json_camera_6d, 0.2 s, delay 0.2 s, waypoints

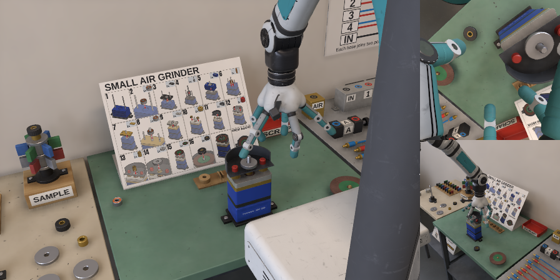R 167 1 1063, 7 87 49, -35 -44 83, 89, tips 0 -58 146, 112 -37 129, 29 40 147, -29 40 146, -112 -36 130. Base. Camera 775, -5 -85 -53
{"arm": {"position": [0.167, 0.001, 1.063], "rotation": [-0.935, 0.231, -0.268, -0.346, -0.438, 0.829], "gripper": 0.089, "thumb": [0.000, -0.058, 0.146], "index": [0.112, -0.037, 0.129], "middle": [0.029, 0.040, 0.147], "ring": [-0.029, 0.040, 0.146], "little": [-0.112, -0.036, 0.130]}, "base": [0.000, 0.000, 0.000]}

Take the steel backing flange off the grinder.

{"arm": {"position": [0.094, 0.012, 1.049], "rotation": [-0.936, 0.225, -0.271, -0.348, -0.462, 0.816], "gripper": 0.059, "thumb": [0.000, -0.043, 0.146], "index": [0.112, -0.037, 0.130], "middle": [0.020, 0.027, 0.147], "ring": [-0.020, 0.028, 0.146], "little": [-0.112, -0.036, 0.129]}, "base": [0.000, 0.000, 0.000]}
